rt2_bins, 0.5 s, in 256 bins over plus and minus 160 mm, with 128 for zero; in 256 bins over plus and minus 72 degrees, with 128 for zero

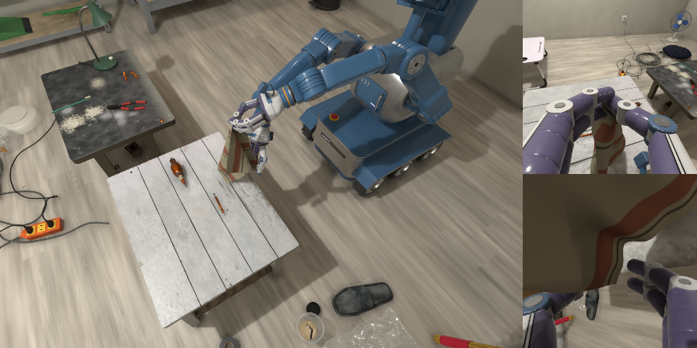R 760 75 431, 45 51 -73, -7 -80 -60, 40, tips 0 -29 145, 12 28 147, -12 28 147. L 812 44 661, 88 -28 -38, -31 -95 0, 0, tips 0 5 144, 12 -3 145, -12 -7 146. Camera 1062 589 1266, -30 -48 -83, -85 52 1

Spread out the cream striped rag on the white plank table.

0 132 126 128 125 129 125 174 128 128 128 128 128 128 128 128 128 128 128 128 128 128 128 255 128 128 128 128 128 128 128 128 128
